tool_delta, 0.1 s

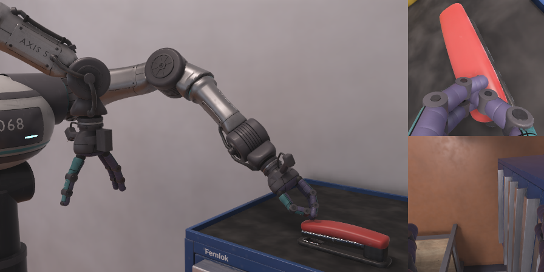R -169 195 652, 0 100 0, 64 0 77, 83, tips 0 -50 96, 8 49 97, -8 49 97. L 181 251 710, 59 64 -49, -81 45 -38, 0, tips 0 -4 93, 8 3 95, -8 3 95. Camera 307, 0 17 99, 100 0 0

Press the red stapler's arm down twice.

R499500500 L498501503500500500500t500507502i500494503m500494503
